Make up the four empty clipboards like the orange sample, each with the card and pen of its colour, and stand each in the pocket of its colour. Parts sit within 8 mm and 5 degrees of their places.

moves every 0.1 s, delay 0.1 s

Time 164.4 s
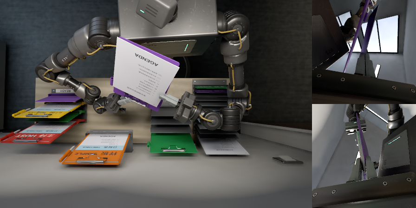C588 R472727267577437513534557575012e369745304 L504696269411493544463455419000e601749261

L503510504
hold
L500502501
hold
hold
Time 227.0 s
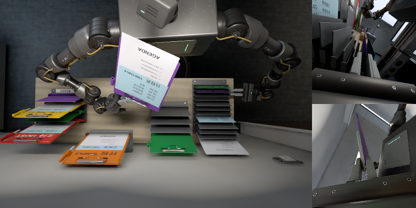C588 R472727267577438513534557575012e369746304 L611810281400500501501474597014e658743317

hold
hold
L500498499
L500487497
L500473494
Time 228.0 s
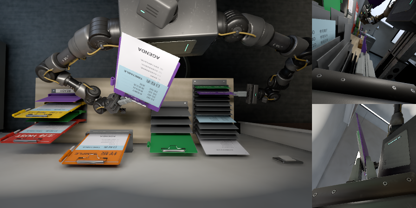C588 R472727267577438513534557575012e369746304 L609781275400500501501475597000e667720318

L483456484514500502500
L473463481524500503500
L465466478532500503500
L458465474538501504500
L454463472541501504500
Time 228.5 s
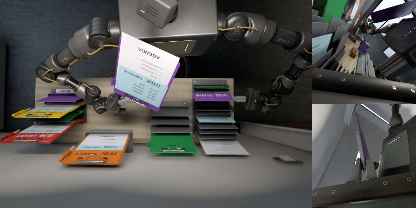C588 R472727267577438513534557575012e369746304 L595764266400496501503437577000e669713319

L453462471543500504500
L453461471544500503500
L453461471544500504500
L451460470545500504500
L452461469544499504500
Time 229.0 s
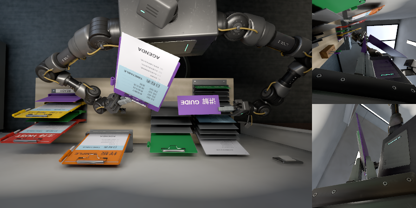C588 R472727267577438513534557575012e369746304 L571745251400491497508401512000e666716311

L453461469544499504500
L452461470544500504500e486503465
L452462471544500503500
L449463475543502502500
L446465482543505501500
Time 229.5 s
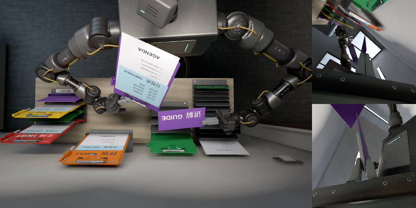C588 R472727267577438513534557575012e369746304 L544724236401492492511425434000e658718293

L442469496539509499500
L440474508535514497500e467492451
L441483522528518495500e463490452
L442488532523522494500
L446492538519523494500
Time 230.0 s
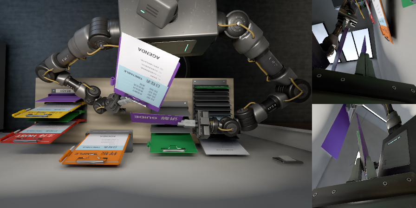C588 R472727267577438513534557575012e369746304 L514714245402499519483469407000e641715269

L451493537516522495500
L461495531513518496500
L473497522509513497500
L487502514504507499500
L497508508
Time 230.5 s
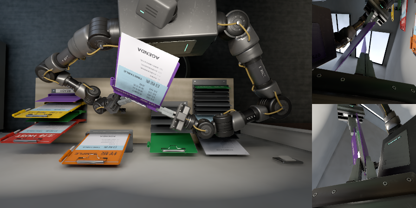C588 R472727267577438513534557575012e369745304 L499713257409499541459486410000e624716256

L503511505
L503509504500500500500
L501506502
L500503501
hold
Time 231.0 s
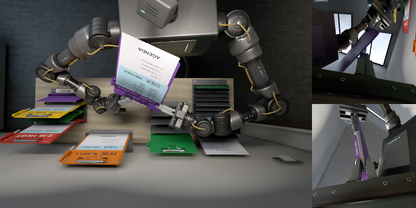C588 R472727267577438513534557575012e369745304 L500717259409499541459486410000e625718257

hold
hold
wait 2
L500500501
hold
hold
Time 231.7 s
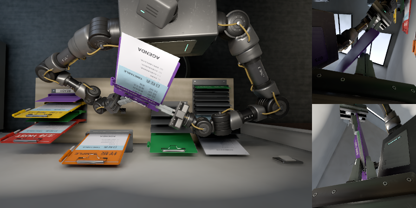C588 R472727267577438513534557575012e369745304 L500717259409499541459486410000e625718257

hold
L500500500500500500510
L500500500500500500508
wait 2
L505497499
L514493495e511492505
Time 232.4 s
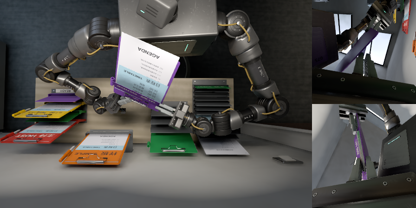C588 R472727267577438514533558575012e369745303 L500717258409499541459486410006e625718258

L517489489500500500506e512489505
L513486483e505489501
L504484480499501501500e497490496
L497486481495502503500
L491491488490505507500
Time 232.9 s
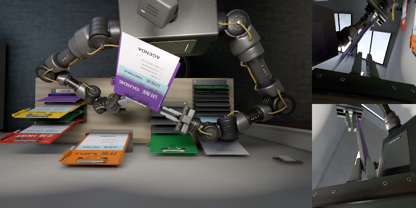C588 R472727267577438513534557575012e369746304 L505711252409499542458485410012e626712257

L488495496483508511500
L485500504478510514500
L483502507473512517500
L482504509470513519500
L481504509468514520500
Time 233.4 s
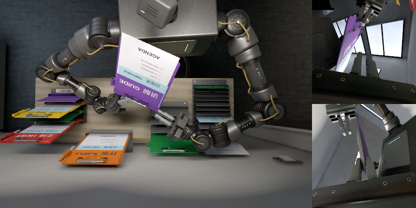C588 R472727267577438513534557575012e369746304 L499710251418497557454445430012e613710250

L480505509468514520500
L480504509468515520500
L481505509468515520500
L481504509468514520500
L481505509468514520500
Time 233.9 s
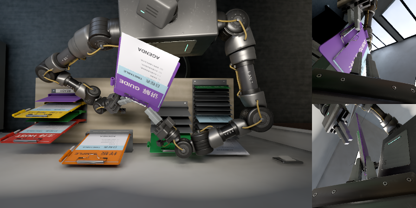C588 R472727267577438513534557575012e369746304 L489712255435508575470406484012e594696244

L481504509468514520500
L481505509468514520500
L481505509468514519500
L483505508470513518500
L484503507473512517500
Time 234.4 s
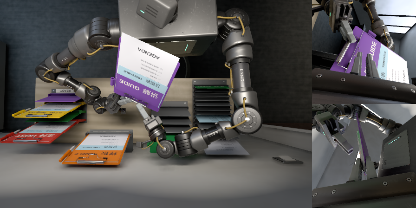C588 R472727267577438513534557575012e369746304 L479715260448531579507409540012e577677244

L488503505479509513500
L491502504484507510500e484477507
L495501502491504506500e491485506
L498500502496502503500
L500500500
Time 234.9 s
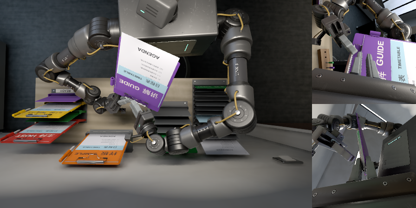C588 R472727267577438513534557575012e369746304 L474716262451544575529427562012e570668247

hold
hold
L503505506
L505510511
L506513513
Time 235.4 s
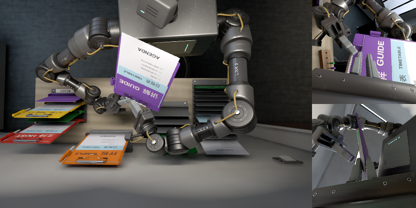C588 R472727267577438513534557575012e369746304 L474717263451544575529427562012e571668247

L505511511
L504507507
L502503503
hold
L500500500499500500488
